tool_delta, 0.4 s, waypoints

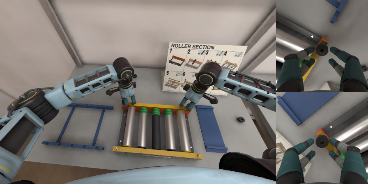R 256 513 289, -1 100 0, -63 0 -78, 38, tips 18 -27 131, 19 27 131, -19 27 131, -19 -27 131. L -56 512 312, 0 100 -1, -40 1 92, 38, tips 18 27 131, 19 -27 131, -19 -27 131, -19 26 131. Base. Camera 612, 0 81 58, 100 0 0

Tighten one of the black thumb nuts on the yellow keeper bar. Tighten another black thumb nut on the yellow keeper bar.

R510515500500501373499t500500500i500500500m500500500r500500500 L510517500500499376499t500500500i500500500m500500500r500500500 B500500500
